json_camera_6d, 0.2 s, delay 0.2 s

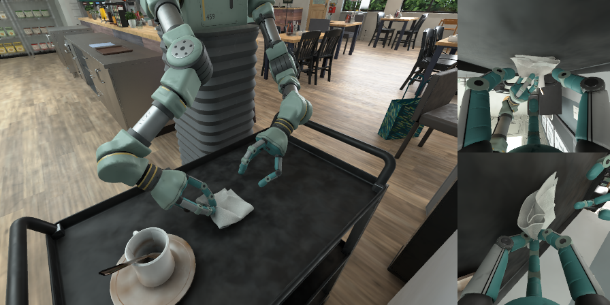R -51 139 555, 78 50 38, 63 -55 -55, 1, tips 0 -7 148, 9 6 148, -7 5 148. L 59 58 619, -60 78 -17, 80 59 -13, 70, tips 0 43 146, 37 -22 147, -37 -22 146. Camera 1279, -2 -82 -57
{"right": {"position": [-0.051, 0.139, 0.555], "rotation": [0.068, -0.665, 0.744, 0.628, -0.551, -0.550], "gripper": 0.001, "thumb": [0.000, -0.007, 0.148], "index": [0.009, 0.006, 0.148], "middle": [-0.007, 0.005, 0.148]}, "left": {"position": [0.059, 0.058, 0.619], "rotation": [0.006, 0.212, 0.977, 0.799, 0.587, -0.132], "gripper": 0.070, "thumb": [0.000, 0.043, 0.146], "index": [0.037, -0.022, 0.147], "middle": [-0.037, -0.022, 0.146]}}

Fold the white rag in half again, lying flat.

{"right": {"position": [-0.035, 0.116, 0.549], "rotation": [-0.163, -0.693, 0.703, 0.672, -0.600, -0.435], "gripper": 0.038, "thumb": [0.000, 0.021, 0.128], "index": [-0.025, -0.014, 0.119], "middle": [0.027, -0.016, 0.118]}, "left": {"position": [0.059, 0.059, 0.619], "rotation": [0.006, 0.214, 0.977, 0.799, 0.587, -0.133], "gripper": 0.070, "thumb": [0.000, 0.043, 0.146], "index": [0.037, -0.022, 0.147], "middle": [-0.037, -0.022, 0.146]}}
